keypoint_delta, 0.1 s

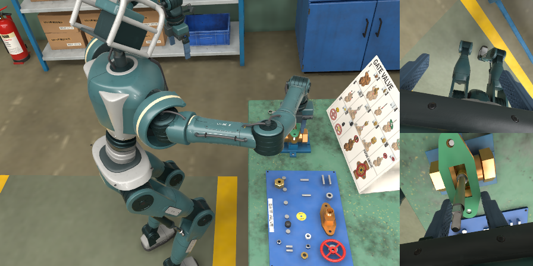R 245 1091 1025, 0 100 0, 100 0 -8, 45. L -165 909 1329, 0 100 0, 53 0 -85, 110. Base. Camera 1196, -7 72 69, 100 9 0

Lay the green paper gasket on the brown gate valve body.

R501501500509500500491500500 B500500500
